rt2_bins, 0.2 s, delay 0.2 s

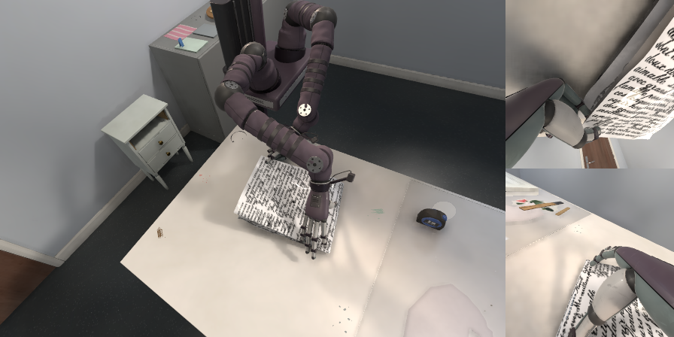R 618 -641 919, 31 0 -95, 14 -99 4, 114, tips 18 -43 127, 22 115 139, 4 171 116, -18 161 111, -41 136 96. L 312 -531 957, -28 -95 10, 16 5 98, 0, tips 14 -29 141, 15 -43 142, 7 -37 66, -9 -37 58, -23 -36 52. Camera 664 -994 1754, -40 42 -81, 83 54 -13

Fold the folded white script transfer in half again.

0 128 128 126 128 128 128 0 128 128 128 128 128 128 128 128 128 128 128 128 128 128 128 128 128 128 128 128 128 255 128 128 128 128 128 128 128 128 128 128 128 128 128 128 128
